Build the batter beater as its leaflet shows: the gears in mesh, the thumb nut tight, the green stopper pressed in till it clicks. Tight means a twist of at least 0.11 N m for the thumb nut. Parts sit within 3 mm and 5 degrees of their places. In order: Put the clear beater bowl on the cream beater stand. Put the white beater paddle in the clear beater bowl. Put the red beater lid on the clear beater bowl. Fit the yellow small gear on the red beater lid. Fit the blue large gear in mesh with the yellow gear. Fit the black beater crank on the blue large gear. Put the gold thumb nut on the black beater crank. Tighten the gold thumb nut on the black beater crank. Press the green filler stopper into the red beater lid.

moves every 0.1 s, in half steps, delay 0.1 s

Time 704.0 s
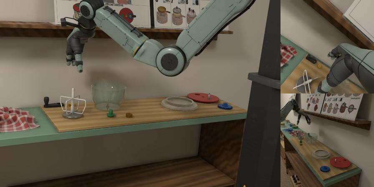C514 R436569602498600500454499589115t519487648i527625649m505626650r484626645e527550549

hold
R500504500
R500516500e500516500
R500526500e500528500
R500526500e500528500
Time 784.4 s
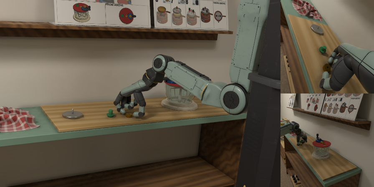C514 R493619603498600499410499543022t522528629i522585630m508552589r487548580e582574531

hold
R500500500
Rt500503500i500497500
Rt500505500i501495500
hold
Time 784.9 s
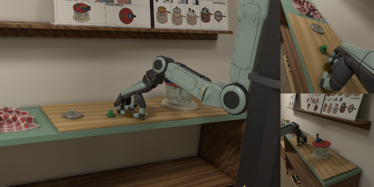C514 R493620603498600499410499543021t522528629i523584630m508552589r487548580e582574531

Ri501495500
Ri500495500
Rt500501500i500495500
Ri500501500
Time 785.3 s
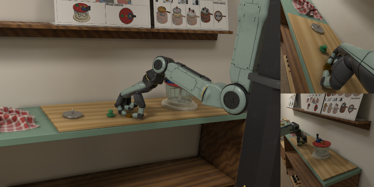C514 R493620603498600499410499543013t522533629i523577630m508552589r487548580e582574531

Rt500501499i500499499r500500499
Rt501503498i501497498m500500497r500500497
Rt501504498i501494498m500499496r500500496
Rm500500496r500500496
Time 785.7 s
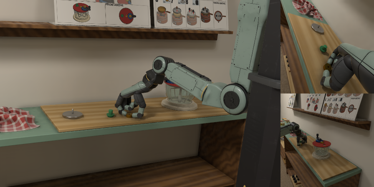C514 R493620603498600499410499543011t523534628i524576630m508552587r487548577e582574531

Rt500504499i501494498m500500496r500500497
Rt500505499i501494498m500500496r500500497
Rm500500496r500500497
Rm500500496r500501497
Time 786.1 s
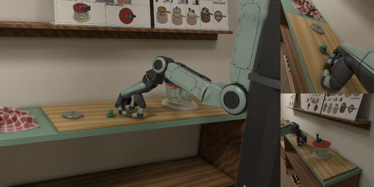C514 R493620603498600499410499543010t523535629i524576630m508552582r487549573e582574531

R503490502m500500496r500501497
R511470509
R525452524m500501497r500501497
R544438542500502500500
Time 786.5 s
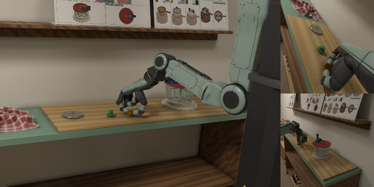C514 R495615604498600500410498543010t523535629i524576630m508552578r487550570e582574531

R560432554
R566428559498502499500m500501499r500502499
R565426561498502499500
R565422558498502499500
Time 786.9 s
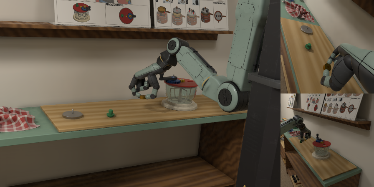C514 R508600616497600499410498544011t523535629i524576630m508554576r487552567e580574535

R564416559
R564414562498502499500
R567422569
R572432575498502499500
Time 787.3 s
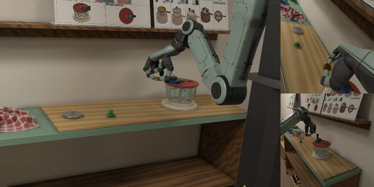C514 R523581631496600499411497546011t523535629i524576630m508554575r487552567e576572552

R574448581
R569468587499502497500
R555492576499502497500
R536514551
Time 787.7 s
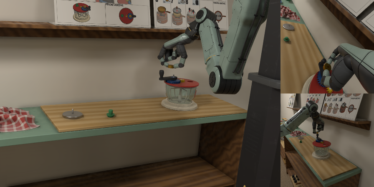C514 R537573647497600498412498547011t523535629i524576630m508554575r487552567e578568566

R519520525
R507510507
hold
hold
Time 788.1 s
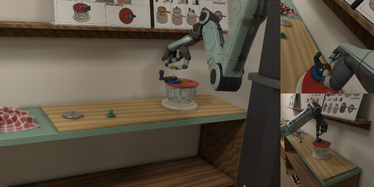C514 R541576652497600498412498547011t523535629i524576630m508554575r487552567e579566570

R498504499
R497508498
R497510498503502499500
R497510498
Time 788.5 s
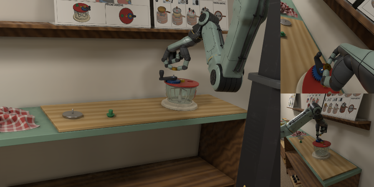C514 R540578651498600499412498547011t523535629i524576630m508554575r487552567e579567568

R497510498
R497510498
R497512498
R496512499
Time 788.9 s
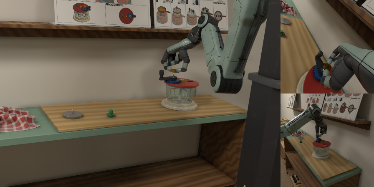C514 R539580651498600500412498548011t523535629i524576630m508554575r487552567e579567566

R497512501
R498510499
R501508498
R501506498
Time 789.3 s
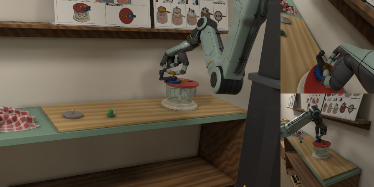C514 R539582651498600499412498548011t523535629i524576630m508554575r487552567e579568565

R501506498
R500498500
hold
hold
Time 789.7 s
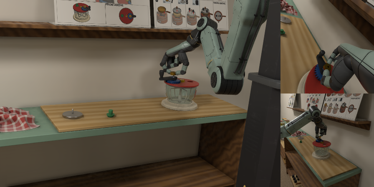C514 R539582651498600500412498548011t523535628i524576630m508554575r487552567e579568565

hold
hold
hold
R503498499
R507496500501498503500
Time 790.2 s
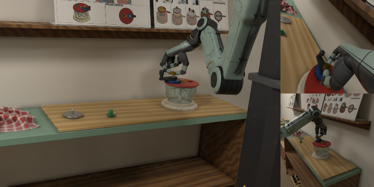C514 R539582651498600500412498548011t523535629i524576630m508554575r487552567e579568565

R506496502
R503500502
R502504501
R500504500
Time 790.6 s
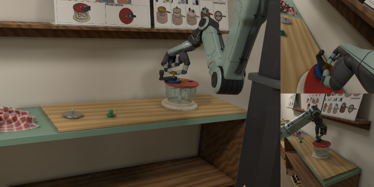C514 R540582651496600500412497547011t523535629i524576630m508554575r487552567e580568565

R500504500
R500506500
R500506500
R500506500t500505498i501493498
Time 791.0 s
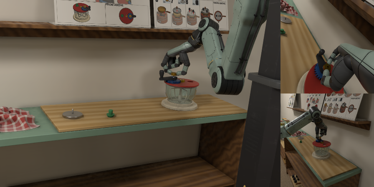C514 R540583651496600500412497547010t523535629i524576630m508554575r487552567e580568565

hold
R500502500
hold
hold
R501502498498534499500
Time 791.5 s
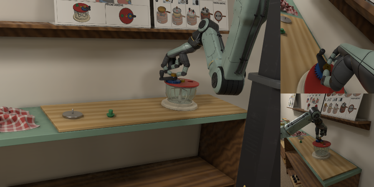C514 R540584651496600500412497547011t523535629i524576631m508554575r487552567e580568565

R501502496498570499500i501494497
R500502493499580497500t500504498
R502502494499578497500
R501502498501576498500t501505498i501492497
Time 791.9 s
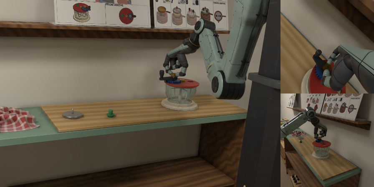C514 R540584651497600500437498578011t522535629i524576631m508554575r487552567e578571556

R501502498501576498500t501506498i501491497
R501502496501576498500t501507497
R499502497500576500500
R499502497500576500500
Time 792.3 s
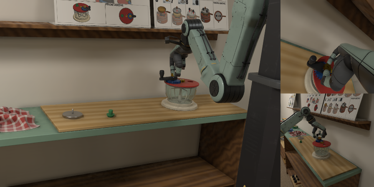C514 R541584651498600502490498599011t522535629i523576631m508554575r487552567e575572551

R499502497498578499500
R498504499498578499500t500506498i501493497
R498502499499554497500t500502499i500497499
R500502500t500499500i500500501
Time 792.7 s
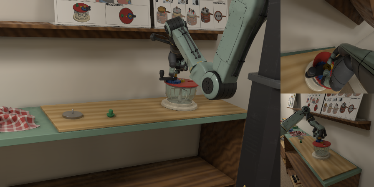C514 R542584651498600503551498586011t522535629i524576630m508554575r487552567e567569557

R501504503498478499500i500501500
R501504503498440499500
R502504501500422500500t500499500i500501500
R502502501500420500500t500497500i500502500
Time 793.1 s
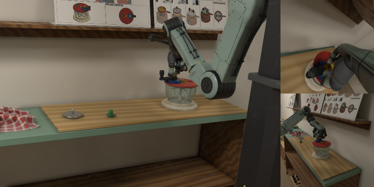C514 R542584651499600502529499596013t523534629i523578631m508554575r487552567e572571553

R501500503500422500500t500494501i499506499m500499503r500499502
R499500502501424503500t500496500i499506499m500498508r500497507
R499498502501424503500t500499500i500503500m500498509r500497508
R499498502502424501500m500499508r500498508
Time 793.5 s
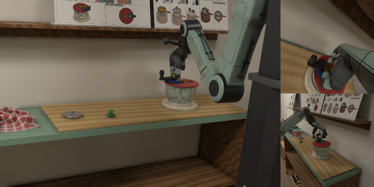C514 R541585651499600500472499596020t522529629i523584630m508552581r487550572e577572552

R501498503502424501500m500501507r500499506
R499500502501422503500t500504500i500496500
R498500503499420502500t500505500i500495500
R498498503499422502500i500495500
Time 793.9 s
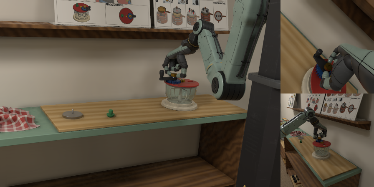C514 R540585651498600500423499564017t522531629i523581631m508553589r487548579e579569561

R499496502499448502500i501495500
R500496500499484502500t500501500
R498498499500528500500t500497500i500499500
R499498497500564500500t500500498i500497498m500500499r500500499
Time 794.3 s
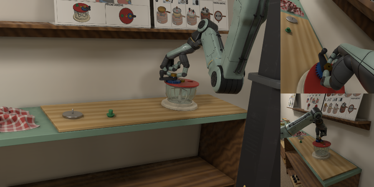C514 R540585651498600499408499539012t522534629i524577631m508553590r487548579e579567566

R501498498502578501500t501504497i501495497m500499496r500500497
R503498499502578501500t500506498i501493497r500500496
R503498499501576498500m500500496r500500496
R503498499501576498500t500506499i501493498m500500496r500500497
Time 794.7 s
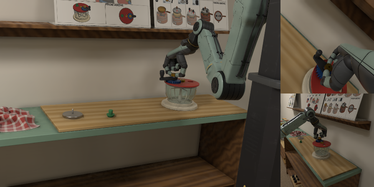C514 R540585651497600500440499580011t523534628i524576630m508552586r487548577e578571555

R502500497503574499500m500500496r500500497
R501500496503574499500i501492497m500500496r500501497
R501500498500574500500m500500496r500501497
R501502498500576500500m500500496r500501497
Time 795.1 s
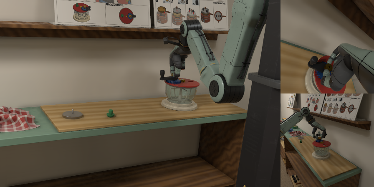C514 R541584651498600502501498600010t522535628i524576630m508552581r487549572e574572551

R499502497498578499500
R498502496498574499500t500504498i501494498
R499500497500546500500t500501499i500498499m500500501r500500501
R501500498500516500500t500499500i500501500
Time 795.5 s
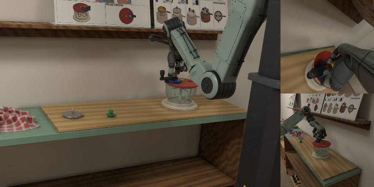C514 R542585651499600502553499585010t522535628i523576630m508552577r487550570e567569557

R501500498498502499500
Rt500499500m500500501
Rt500498500i500500499
Rt500496501i500502500
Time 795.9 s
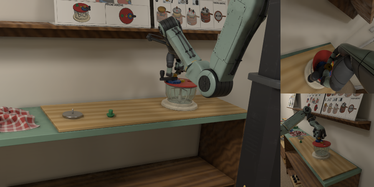C514 R542585651499600502555499583012t523534628i523578631m508552579r487550571e567569557

Rt500494500i499506500m500500503r500499503
Rt500497500i499506500m500500506r500499506
R500498500500494500500i499503500m500500507r500499506
R502500501500466500500t500501500m500500506r500500505
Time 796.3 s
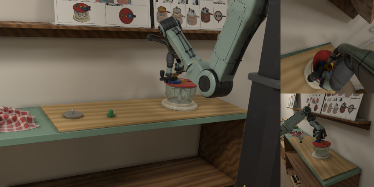C514 R542585651499600502555499583020t523528629i523583630m508552582r487549574e567569557

R503502502500436500500i500499500r500500503
R505500503502424501500m500500502r500500502
R505498503502424501500
R501500503502424501500m500500501
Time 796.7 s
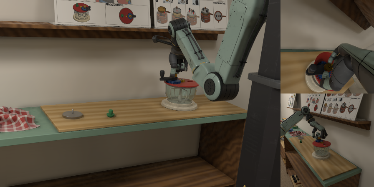C514 R542585651499600501512499599019t523529629i523583630m508552589r487548579e574572551

R499500504502426501500
R499500504502426501500
R501500503500426500500
R500498500499426502500t499501500i500499500
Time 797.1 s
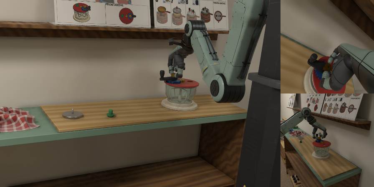C514 R541585651499600501463499593019t523529629i523583630m508552589r487548579e577572552

R499498502499422502500t500505500i501495500
R499500502499418502500
R499498502499426502500i500495500
R499498502499456502500
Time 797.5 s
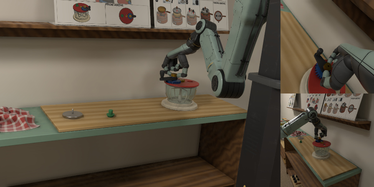C514 R541585651499600500414499551013t523534629i523579631m508552589r487548579e579568564

R500498500499494502500t500501500i500500499
R501498498500538500500t500499499i501498499
R501500498500570500500t500502498i501495498m500500497r500500498
R501500498500580500500t500505498i501493498m500500496r500500496
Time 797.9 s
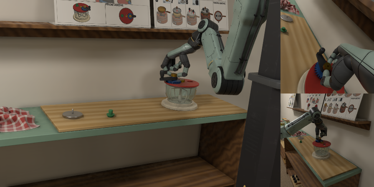C514 R541585651498600499418499557012t522534628i524578630m508552589r487548579e579570560

R501500498502578501500t501505498m500500496
R501500498502578501500t501507498i501493498m500500496r500500496
R501498498501578498500m500500496r500500497
R500498500501576498500m500500496r500500497
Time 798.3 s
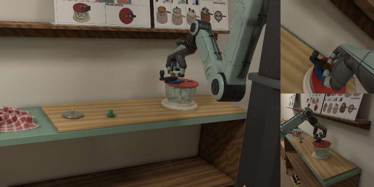C514 R541585651497600500457499590010t522535628i524576630m508552584r487548575e578572553

R498500499501576498500m500500496r500501497
R498500499501578498500
R498500499501578498500m500500497r500501497
R500502500501574498500t501505498i501494498m500501498
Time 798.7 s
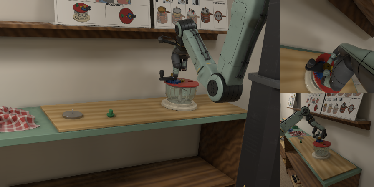C514 R542584651498600502521499598010t522535628i524576630m508552579r487549571e571571553

R500500500500550500500t500502499i500498499m500501500r500499500
R499500502498518499500t500499500i500501500m500500502r500499502
R501500503498474499500r500500502
R501500503498438499500t500499500
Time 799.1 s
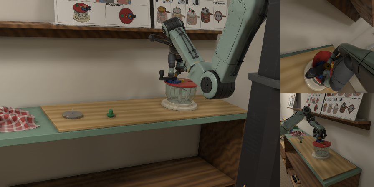C514 R542584651499600502546499589012t522534628i523577631m508553579r487549571e569570555

R502500501500424500500t500499500i500501500
R500500500502422501500t500497500i500503500
R499498502502422501500t500495500i499506500m500499503r500500502
R499498502500424500500t500497500i499505499m500499506r500499505
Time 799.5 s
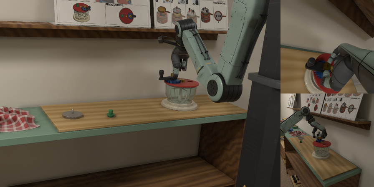C514 R542585651499600501491499600015t522532628i523580631m508552580r487549571e576572551

R499498502500424500500m500500507r500499506
R499500502501424503500i500499500m500501506r500500505
R499500502501422503500t500503500i500497500m499501504r500500504
R499500502499420502500t500505500i500496500
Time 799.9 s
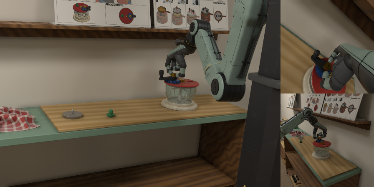C514 R541585651498600500438499579019t522530628i523583630m508552588r487548578e579571557

R498498503499420502500i500500501m500500501
R499498502499440502500i500501500
hold
R501498498500518500500t500501500
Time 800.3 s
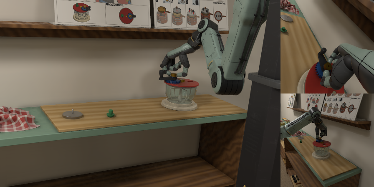C514 R540584651498600500408498540014t522534628i523582631m508552589r487548580e580568566

R502500497500556500500t500502500
R501500498500576500500
R501500498500580500500t500499500i500498500r500500499
R499500497500578500500t500500499i500496499m500500498r500500497
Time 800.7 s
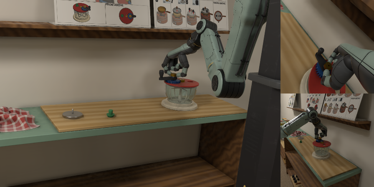C514 R541584651498600500433499574012t522536629i523583630m508552589r487548580e578571556

R498502499501576498500t501504498i501493498m500500496r500500496
R498500499501576498500t501505498i501494498r500500496
R499498497503576499500t501505498i501494498m500500496r500500496
R499500497503576499500t501505498m500500496r500500497
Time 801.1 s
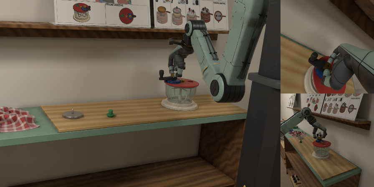C514 R541585652498600500478499597010t522537628i523579629m508552586r487548576e576572552

R501500498501578498500t501505498m500500496r500500497
R500498500498580499500m500500496r500501497
R500500500498564499500t500503499i500497499m500500499r500500499
R500500500501534498500t500501500i500499500m500500502r500500502
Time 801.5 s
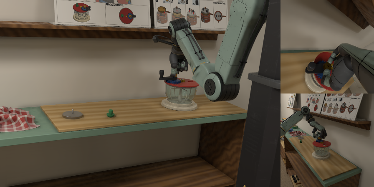C514 R542584651498600502541499591010t523537628i523578629m508553580r487549571e569570555

Rt500500499i500501500
R502500501498502499500t500499500
Ri500501500
Rt500499500i500502500
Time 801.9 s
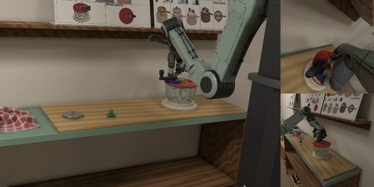C514 R542584651499600502549498587012t523535628i523579630m508552582r487549573e568570556

R500500500t500497501i500503500
Ri500501500
R500500500500484500500t500498500
R499500504500452500500t500498499i499500500m500500503r500500503
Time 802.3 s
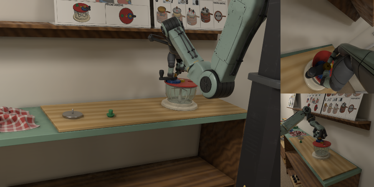C514 R542584651499600502548499588016t523532629i523582630m508553582r487549573e569570556

R499500504500430500500t500498500i500501501m500500505r500500504
R501498503502424501500i500501501m500500505r500500504
R499498502501424503500m500500504r500500503
R499498502501424503500r500500502
